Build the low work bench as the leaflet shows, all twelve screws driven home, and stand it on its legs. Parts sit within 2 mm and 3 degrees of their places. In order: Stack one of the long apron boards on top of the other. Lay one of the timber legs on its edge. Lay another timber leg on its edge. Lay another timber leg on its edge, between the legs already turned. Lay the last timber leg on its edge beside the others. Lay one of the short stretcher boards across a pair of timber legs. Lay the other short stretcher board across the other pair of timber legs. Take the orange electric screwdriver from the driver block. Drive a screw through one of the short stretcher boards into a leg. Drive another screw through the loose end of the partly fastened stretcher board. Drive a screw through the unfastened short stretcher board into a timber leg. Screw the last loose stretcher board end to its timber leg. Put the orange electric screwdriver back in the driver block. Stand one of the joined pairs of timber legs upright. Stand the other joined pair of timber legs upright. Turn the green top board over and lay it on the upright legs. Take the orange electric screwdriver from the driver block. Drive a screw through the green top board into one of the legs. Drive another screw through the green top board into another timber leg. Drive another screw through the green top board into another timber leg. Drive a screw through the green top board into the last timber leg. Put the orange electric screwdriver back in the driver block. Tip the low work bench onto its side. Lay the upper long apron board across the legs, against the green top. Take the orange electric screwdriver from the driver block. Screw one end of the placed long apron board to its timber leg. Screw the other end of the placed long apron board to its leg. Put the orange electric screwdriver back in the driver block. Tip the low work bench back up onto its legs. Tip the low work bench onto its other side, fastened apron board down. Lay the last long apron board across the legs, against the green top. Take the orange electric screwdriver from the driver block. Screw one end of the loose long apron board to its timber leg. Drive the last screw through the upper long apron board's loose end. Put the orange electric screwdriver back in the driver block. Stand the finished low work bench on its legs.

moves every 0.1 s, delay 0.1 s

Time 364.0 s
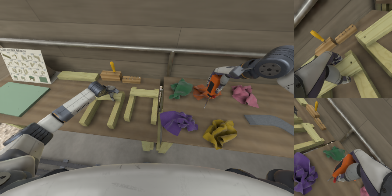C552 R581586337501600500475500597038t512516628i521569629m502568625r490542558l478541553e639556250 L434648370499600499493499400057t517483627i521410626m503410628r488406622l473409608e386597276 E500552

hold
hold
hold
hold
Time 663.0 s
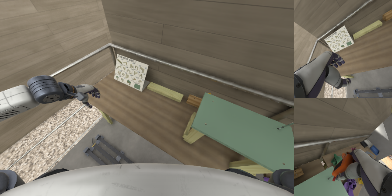C552 R679584300508599512600492500038t513518628i520572629m498570634r490543556l478542551e635530211 L427605328499600500476499403054t515487625i521419626m504418625r487419622l473416609e359554248 E500552

R501509500
hold
R501510501
R502511501
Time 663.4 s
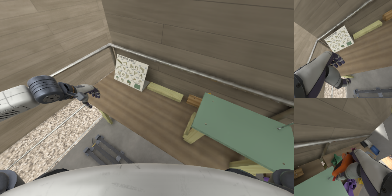C552 R679584300508599512600491500038t513518628i520572629m498570634r490543556l478542551e635529211 L427605328499600500476500403054t515487625i521419626m504418625r487419622l473416609e360554248 E500552

hold
hold
hold
hold
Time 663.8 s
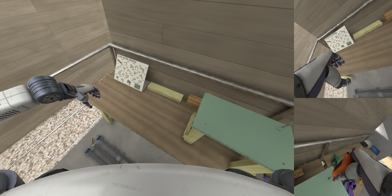C552 R679585300508599512600491501038t513518628i520572629m498570634r490543556l478542551e636530211 L427605328499600500476500403054t515487625i521419626m504418625r487419622l473416609e360554248 E500552

R501511501
hold
R501511501
hold
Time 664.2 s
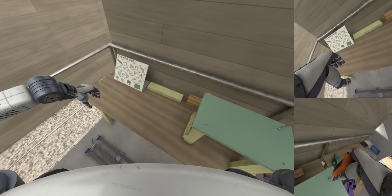C552 R679585300508599512600491501038t513519628i520572629m498570634r490543556l478542551e636530211 L427605328499600500476500403054t515487625i521419626m504418625r487419622l473416609e360554248 E500552

R502511501
hold
R501511500
hold
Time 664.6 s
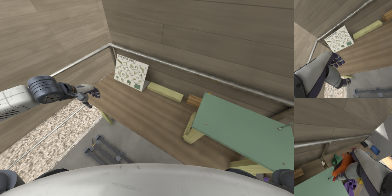C552 R679585300508599512600491501038t512518628i520572629m498570634r490543556l478542551e636530211 L427605328499600500476500403054t515487625i521419626m504418625r487419622l473416609e360554248 E500552

R501511500
hold
R501511501
R501512501
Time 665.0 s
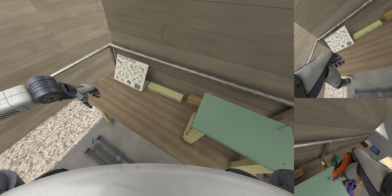C552 R679586300509599512600491501038t512519628i520572629m498571634r490543556l478542551e636530211 L427605328499600500476500403054t515487625i521419626m504418625r487419622l473416609e360554248 E500552

R501512501
R502513501
hold
R502513501
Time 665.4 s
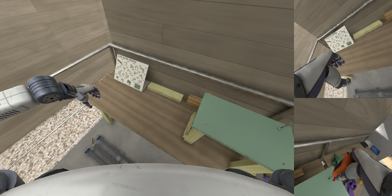C552 R679586300509599512600491501038t512519628i520572629m498571634r490543556l478542551e636530211 L427605328499600500476500403054t515487625i521419626m504418625r487419622l473416609e360554248 E500552

R502513501
R502513501
R502514501
hold
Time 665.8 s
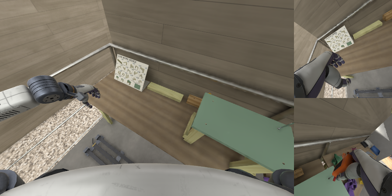C552 R679586300509599512600491501038t512519628i521572629m498571634r490543556l478542551e636530212 L427605328499600500476500403054t515487625i521419626m504418625r487419622l473416609e360554248 E500552

hold
R501513501
R501513501
R501514501
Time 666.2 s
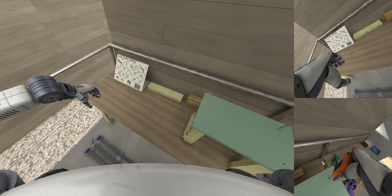C552 R679586300509599512600491501038t512519628i521572629m498571634r490543556l478542551e636530212 L427605328499600500476500403054t515487625i521419626m504418625r487419622l473416609e360554248 E500552

hold
R502514500
hold
R502514500
